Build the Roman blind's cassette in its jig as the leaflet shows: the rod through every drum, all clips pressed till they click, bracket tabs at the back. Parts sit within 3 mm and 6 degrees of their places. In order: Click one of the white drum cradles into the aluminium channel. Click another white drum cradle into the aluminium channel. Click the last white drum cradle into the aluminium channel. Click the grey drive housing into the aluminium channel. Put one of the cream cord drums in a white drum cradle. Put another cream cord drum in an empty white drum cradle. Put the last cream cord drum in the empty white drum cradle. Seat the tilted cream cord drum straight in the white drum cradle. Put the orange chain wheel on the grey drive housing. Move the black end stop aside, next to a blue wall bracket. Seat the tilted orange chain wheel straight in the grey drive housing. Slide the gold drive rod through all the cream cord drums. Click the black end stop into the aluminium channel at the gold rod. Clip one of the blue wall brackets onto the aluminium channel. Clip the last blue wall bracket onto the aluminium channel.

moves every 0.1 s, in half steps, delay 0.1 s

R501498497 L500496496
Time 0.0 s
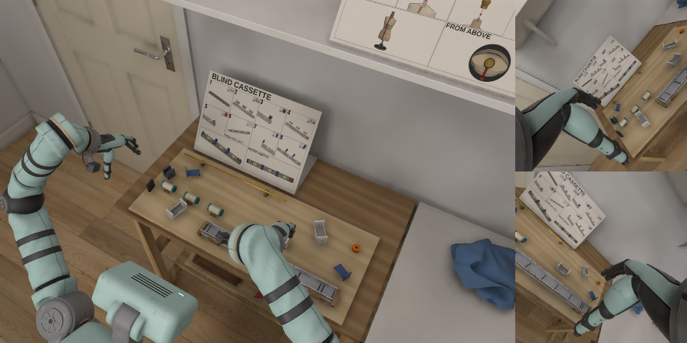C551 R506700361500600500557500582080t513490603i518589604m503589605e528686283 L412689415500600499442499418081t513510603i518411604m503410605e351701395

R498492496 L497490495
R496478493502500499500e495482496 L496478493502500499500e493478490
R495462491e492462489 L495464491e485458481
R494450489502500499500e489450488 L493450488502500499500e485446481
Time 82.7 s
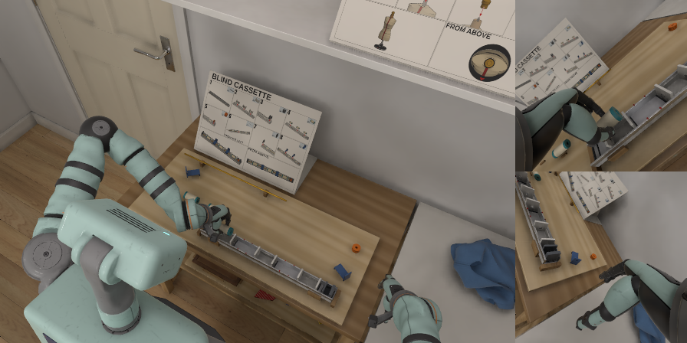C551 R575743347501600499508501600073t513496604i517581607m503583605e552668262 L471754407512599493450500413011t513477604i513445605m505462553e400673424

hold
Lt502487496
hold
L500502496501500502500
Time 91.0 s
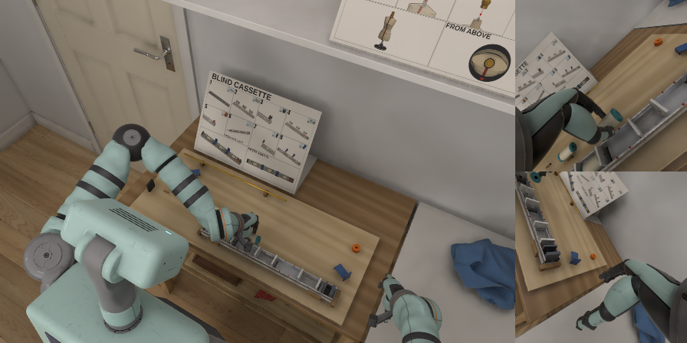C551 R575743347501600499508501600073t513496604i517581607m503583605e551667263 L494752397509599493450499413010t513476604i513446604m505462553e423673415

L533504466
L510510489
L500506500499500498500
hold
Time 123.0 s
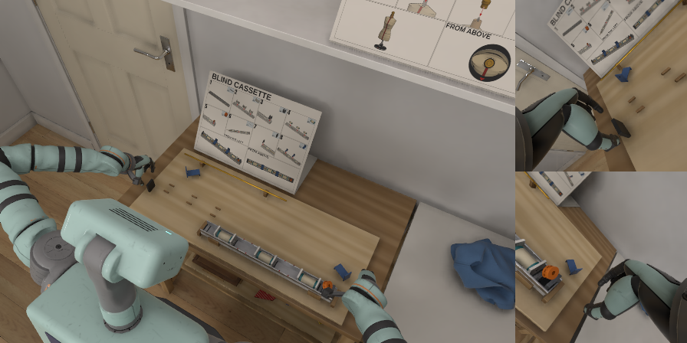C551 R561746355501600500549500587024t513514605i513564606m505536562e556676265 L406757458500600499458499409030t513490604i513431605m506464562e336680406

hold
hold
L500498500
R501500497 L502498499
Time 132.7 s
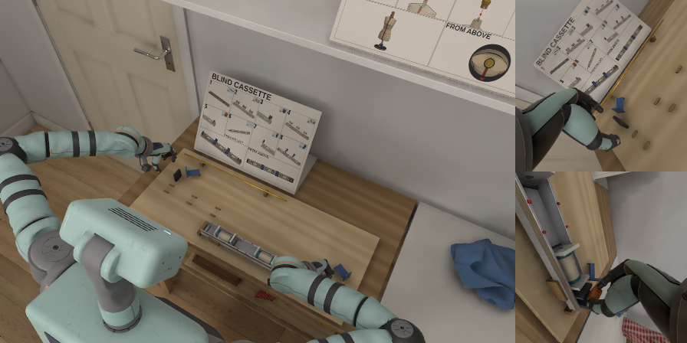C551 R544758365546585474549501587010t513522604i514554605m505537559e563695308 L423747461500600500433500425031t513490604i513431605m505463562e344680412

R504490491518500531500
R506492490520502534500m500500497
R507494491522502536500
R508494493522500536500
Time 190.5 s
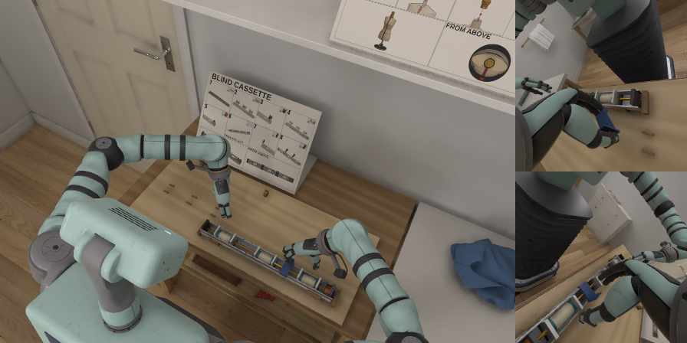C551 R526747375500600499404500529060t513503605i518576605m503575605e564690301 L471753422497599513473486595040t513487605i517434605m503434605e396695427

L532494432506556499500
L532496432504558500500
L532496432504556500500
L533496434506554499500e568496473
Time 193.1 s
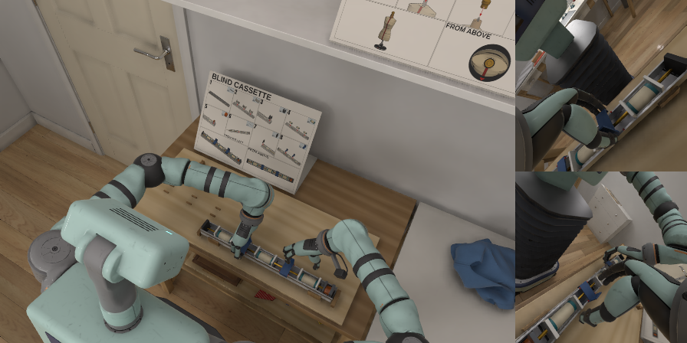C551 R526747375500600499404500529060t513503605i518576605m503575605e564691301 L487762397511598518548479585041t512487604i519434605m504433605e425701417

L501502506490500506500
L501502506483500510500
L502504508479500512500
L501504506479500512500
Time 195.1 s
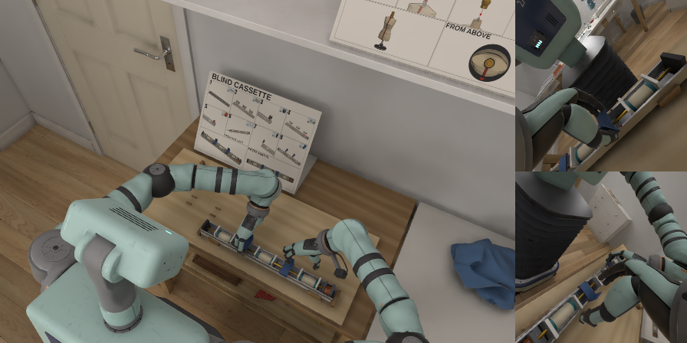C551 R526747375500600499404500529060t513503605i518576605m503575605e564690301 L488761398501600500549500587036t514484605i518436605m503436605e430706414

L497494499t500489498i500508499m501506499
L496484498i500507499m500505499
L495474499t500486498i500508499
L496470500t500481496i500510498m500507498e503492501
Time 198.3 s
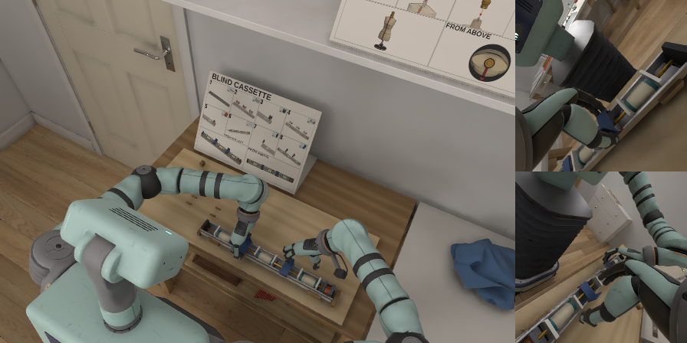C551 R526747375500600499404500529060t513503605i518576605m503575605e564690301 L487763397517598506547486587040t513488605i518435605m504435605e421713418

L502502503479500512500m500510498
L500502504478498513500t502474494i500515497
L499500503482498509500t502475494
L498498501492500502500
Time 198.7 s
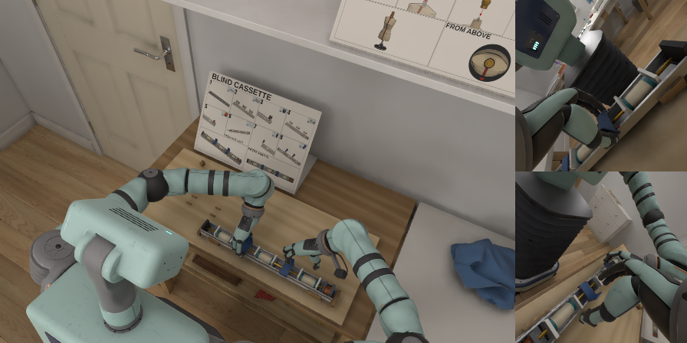C551 R526747375500600499404500529060t513503605i518576605m503575605e564690301 L487764397509599492547503588040t513488605i518435605m504435606e425713415

Lt502476495i499514498
hold
hold
L497500499
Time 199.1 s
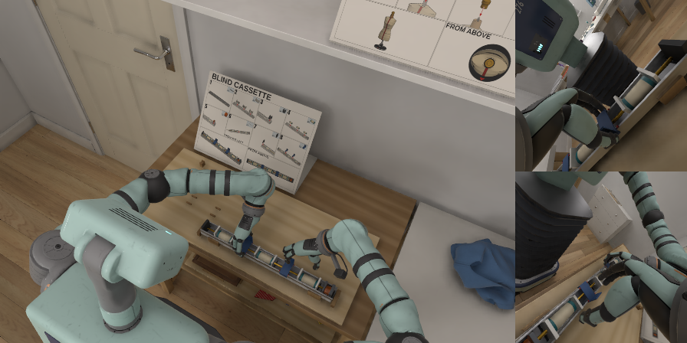C551 R526747375500600499404500529060t513503605i518576605m503575605e564690301 L487764398508599490548505588041t513488605i518435606m504435606e426714415

L496502500t502477495i499513497
L496504500
L496506500t502478496m500509498
L496508500t502476495i500514497m500510497
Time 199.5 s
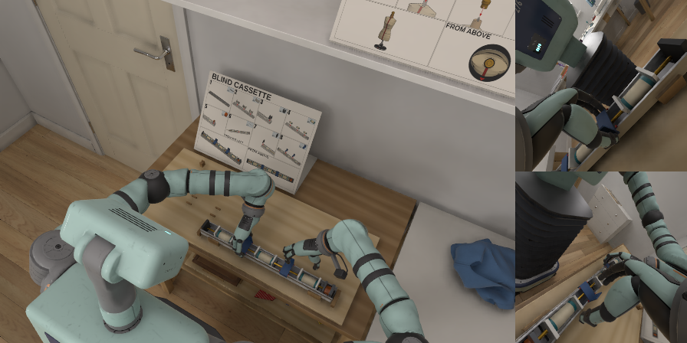C551 R526747375500600499404500529060t513503605i518576605m503575605e564690301 L487764398509599490548504588041t512488605i517435605m503435606e425714415

L497508499t503474494i500516497m500511497
L497508499499500503500t503473493
Lt503472493i500517496
hold
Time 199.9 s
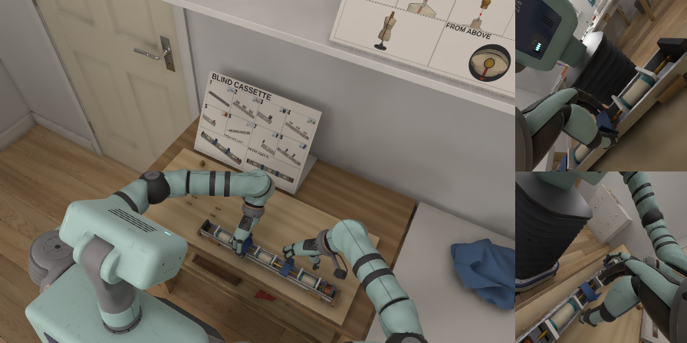C551 R526747375500600499404500529060t513503605i518576605m503575605e564690301 L487765398508599490547505588040t512488605i518435605m503435605e426714414

Lt503471493m500512497
hold
L496498500
L496490500
L496488500t504472493m501511497
L493492500t503473494i499516497
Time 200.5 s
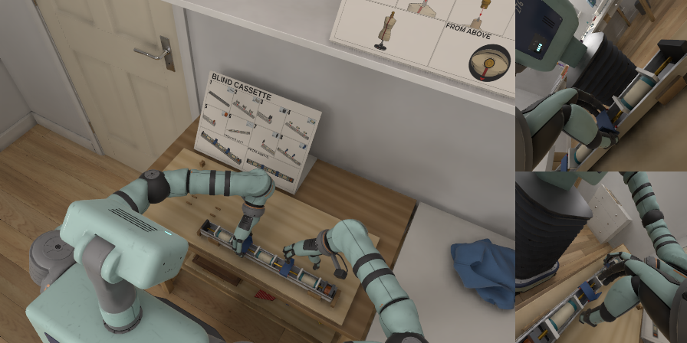C551 R526747375500600499404500529060t513503605i518576605m503575605e564691301 L487764398508599490547505588040t513488605i518435605m503435605e426714415

L495500499
L496506500t502474494i499515497m500510498
L497508499t502475494i499514497
L496510498t502476495
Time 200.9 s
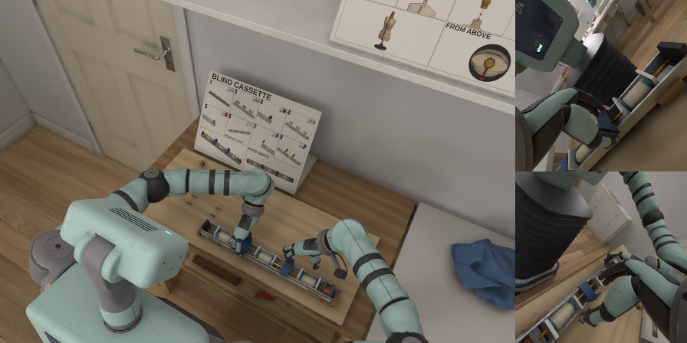C551 R526747375500600499404500529060t513503605i518576605m503575605e564690301 L486764398508599490547505588040t513488605i518435605m503435605e425714415

Lt502475494
L497508499t502473494i500515497
Li500516497m500511497
Lt502472493
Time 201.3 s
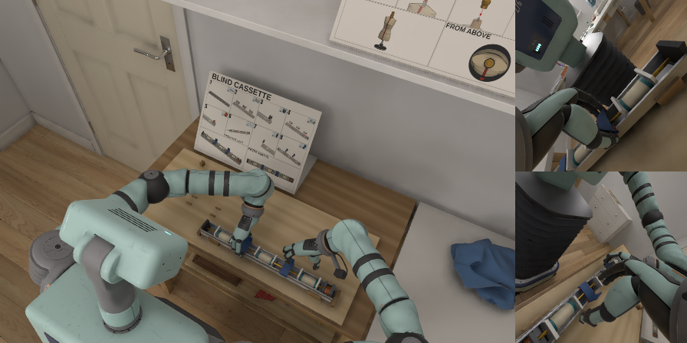C551 R526747375500600499404500529060t513503605i518576605m503575605e564690301 L486765398508599490547505588040t513488605i518435605m503435606e425714415

L497506499
L497504499m501511497
L497502499
L496496500
L496492500
L496492498
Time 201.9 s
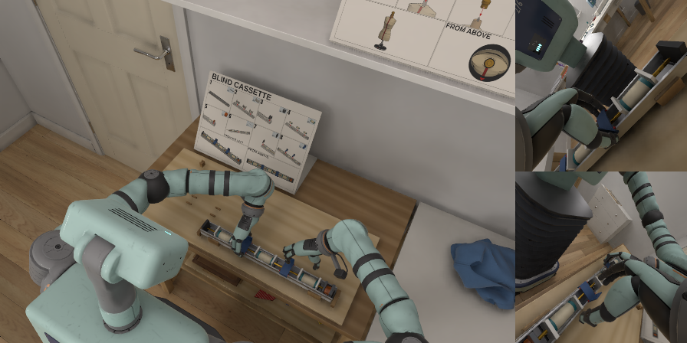C551 R526747375500600499404500529060t513503605i518576605m503575605e564690301 L486764398508599490547505588040t513488605i518435605m503435606e425714415

L496492498t502474494i499515497
hold
Lt502476495i499514497m500510497
hold
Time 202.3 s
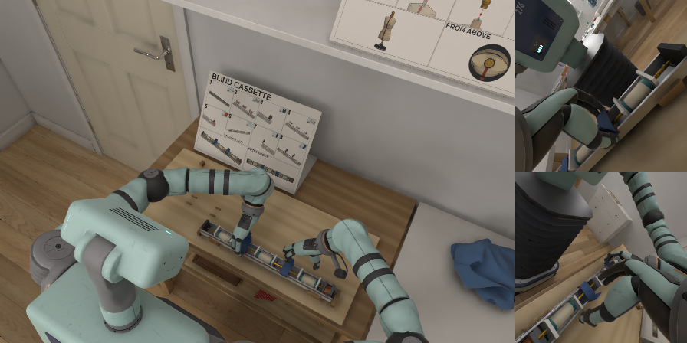C551 R526747375500600499404500529060t513503605i518576605m503575605e564690301 L486763398508599490547505588040t513488605i518435605m503435606e425714415

Lt502477495
Li500513498m500509498
hold
L498498497t502475495i500514498
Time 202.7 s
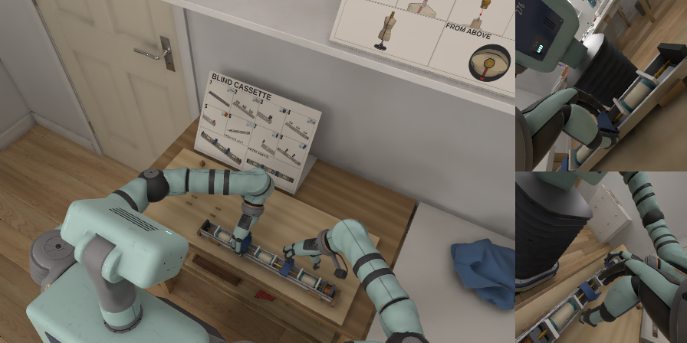C551 R526747375500600499404500529060t513503605i518576605m503575605e564690301 L486763398508599490547505588041t513488605i518435605m503435605e425714415

L498502497
L498504497
L497506499t501477495i499513497
L497506499
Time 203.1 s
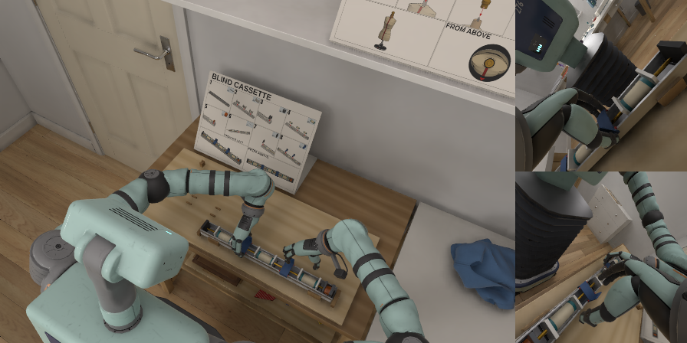C551 R526747375500600499404500529060t513503605i518576605m503575605e564690301 L486765398508599490547505588041t513488605i518435606m503435606e425714415

L497504499
L497504499t501475495i500514497m501510497
Lt502473494i500516497m501511497
Lt502472494
Lt502472493
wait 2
L496500500
L496498500
L496494500
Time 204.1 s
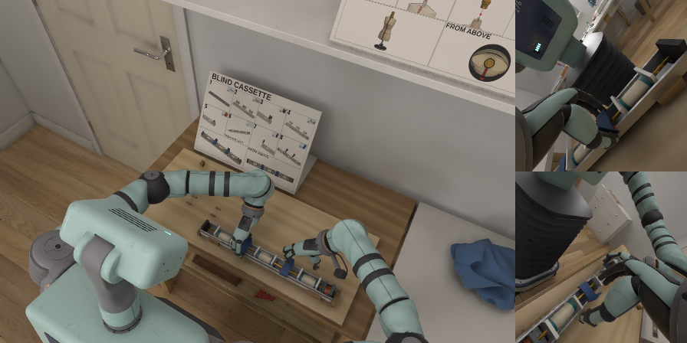C551 R526747375500600499404500529060t513503605i518576605m503575605e564690301 L486765398508599490547505588040t513488605i518435605m503435605e425715415

L495490499t501473494
L495488499
L496488500t501475494i500515497m500510497
Lt501476495i500514497
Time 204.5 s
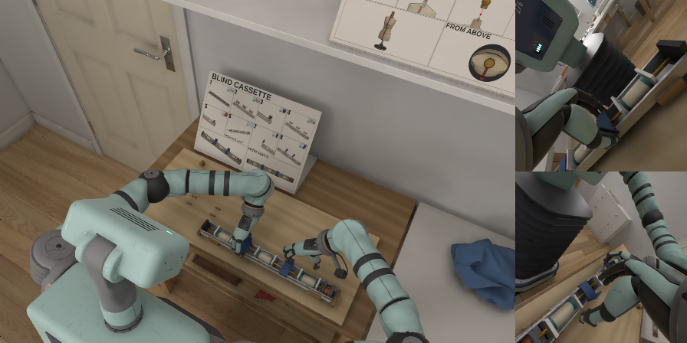C551 R527747375500600499404500529060t513503605i518576605m503575605e564690301 L486764398508599490547505588040t513488605i518435605m503435605e425714415

Lt502477496i500513498
Lt502478496i499512498m501509498
hold
Lt501479496
L496498498
L496502498t502477495i500513497
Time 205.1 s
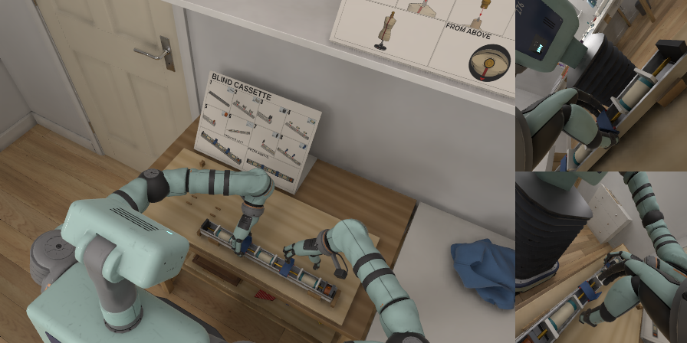C551 R526747375500600499404500529060t513503605i518576605m503575605e564690301 L486764398508599490547505588041t513488605i517435605m504435606e425714415

L497504499t502475494i500514497m500510497
L497504499
Lt502473494i500516497m500511497
hold
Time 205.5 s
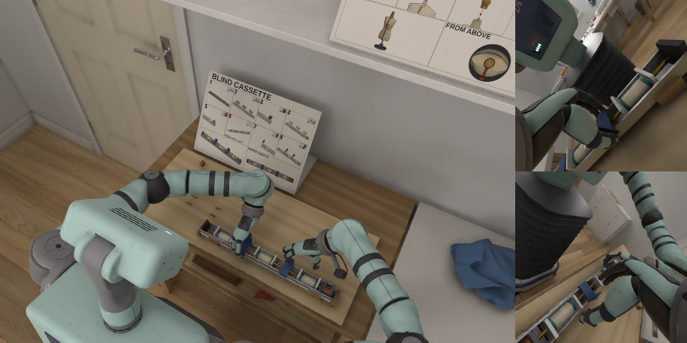C551 R526747375500600499404500529060t513503605i518576605m503575605e564690301 L486765398508599490547505588041t513488605i518435605m503435605e425715415

Lt502472494
hold
Lt501479496i499512498m500508498
L497498499t500493499i500504499m500503499
L497496499t500501500i500499500m500499500
L497496499t500501500m500499500
L497490499t500502500i500499500m500498500
L496474500t500502500i500498500m500498500
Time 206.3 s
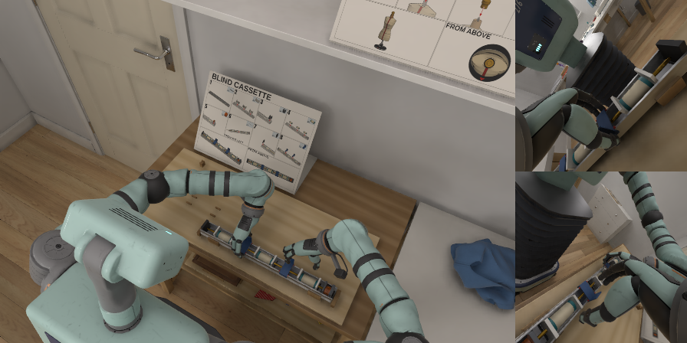C551 R526747375500600499404500529060t513503605i518576605m503575605e564690301 L486764398508599490547505588045t513490605i518433605m503433606e425714415

L494456501t500505500i500495500m500495500
L495450499t500508500i500491500m500492500
L495448496500498500500t500506500i500493500
L481448488500486500500
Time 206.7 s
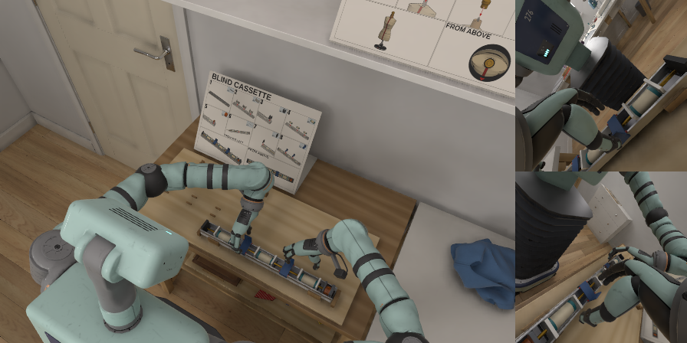C551 R526747375500600499404500529060t513503605i518576605m503575605e564690301 L486756398508599490547505588057t513496605i518427605m503427606e424710417

L464448482500472500500
L445452474497458499500
L436456471497452499500t500499500
L442464474498460501500
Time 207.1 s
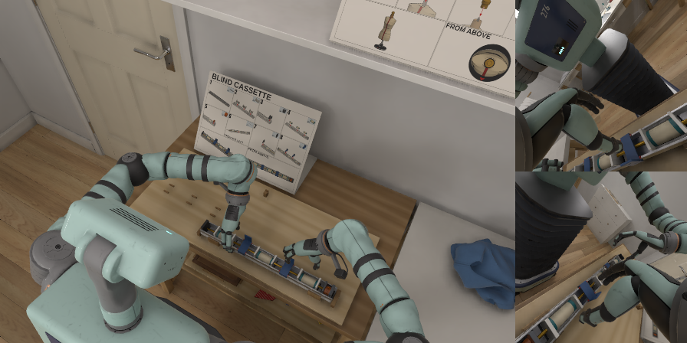C551 R526747375500600499404500529060t513503605i518576605m503575605e564690301 L478745393511599493524504597061t513498605i518425605m503424606e412706423

L458472481498470501500
L479484489498484501500
L492494495
L497498499
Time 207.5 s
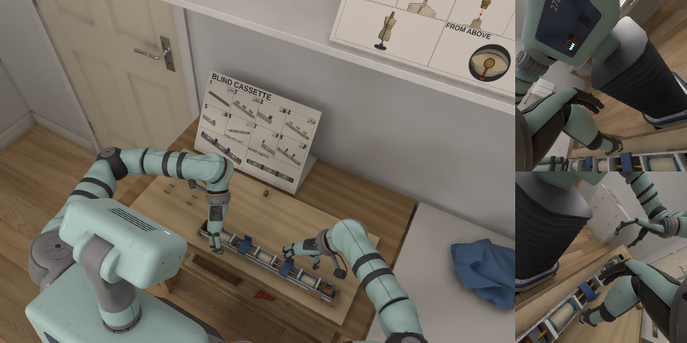C551 R526747375500600499404500529060t513503605i518576605m503575605e564690301 L471740390512599495506504600060t513497605i518425605m503424606e399705426

hold
hold
hold
hold
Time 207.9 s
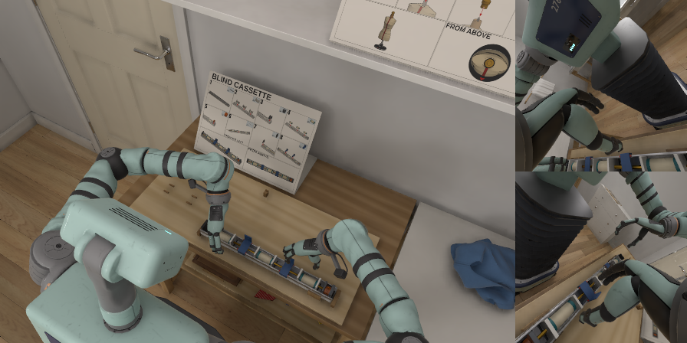C551 R526747375500600499404500529060t513503605i518576605m503575605e564690301 L471740390511599495506505600060t513497605i518425605m503424606e399705426

hold
hold
hold
hold
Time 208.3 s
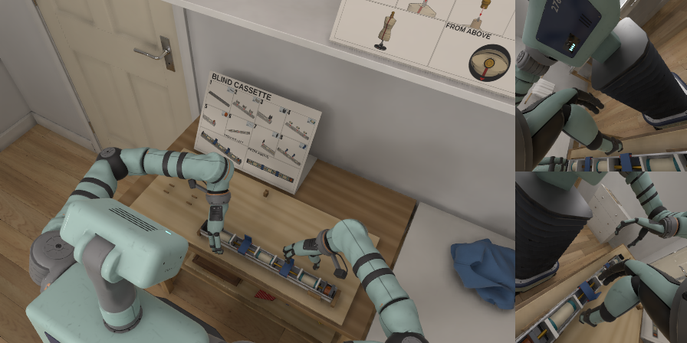C551 R526747375500600499404500529060t513503605i518576605m503575605e564690301 L471740390511599495506505600060t513497605i518425605m503424606e399705426

hold
hold
hold
hold
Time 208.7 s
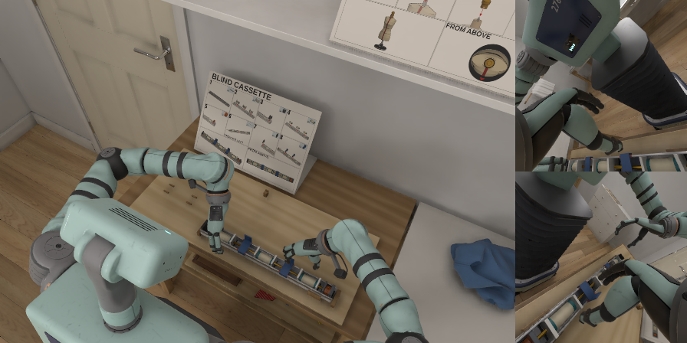C551 R526747375500600499404500529060t513503605i518576605m503575605e564690301 L471740390511599495506505600060t513497605i518425605m503424606e399705426

done
